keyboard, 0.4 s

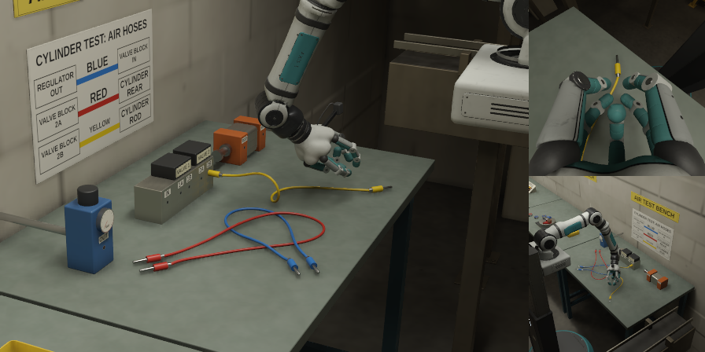R 215 753 1946, 71 64 28, -27 62 -73, 26, tips 0 -28 146, 27 -9 147, 8 11 147, 12 -17 93, -13 -4 147. Base. Camera 826, 1 37 93, 100 -3 0

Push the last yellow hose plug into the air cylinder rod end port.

> d34 f18 w10 k1 q1 j1
